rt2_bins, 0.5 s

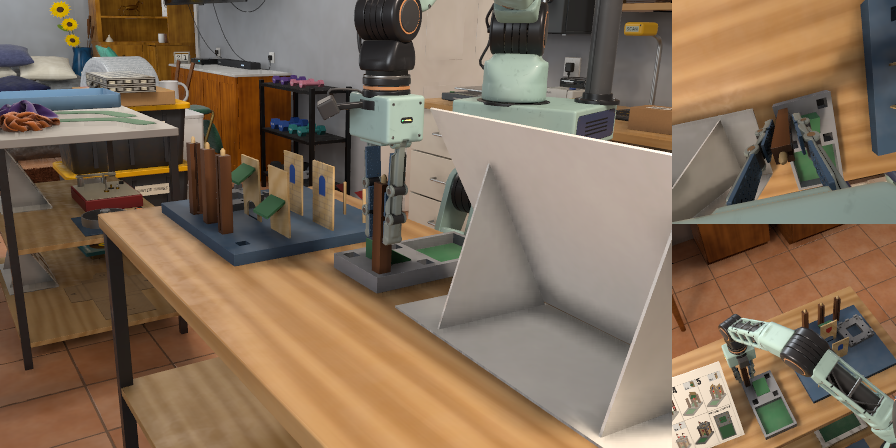R 621 115 915, 0 1 -100, -31 -95 -1, 32. Base. Camera 1335 655 1183, -72 -63 -29, -66 75 1

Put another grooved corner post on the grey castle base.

0 129 120 206 128 128 128 186 128 128 128
